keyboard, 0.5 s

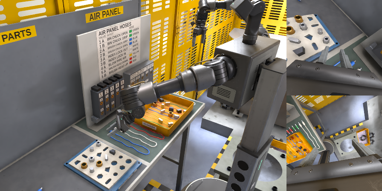R 427 569 1790, 0 100 0, 70 0 71, 110. L -172 859 1071, -78 61 -14, -21 -5 98, 35. Base. Camera 936, 1 50 87, 100 -2 0

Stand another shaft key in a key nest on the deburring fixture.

L> d65 r12 w62 i5 q4 l10 x9
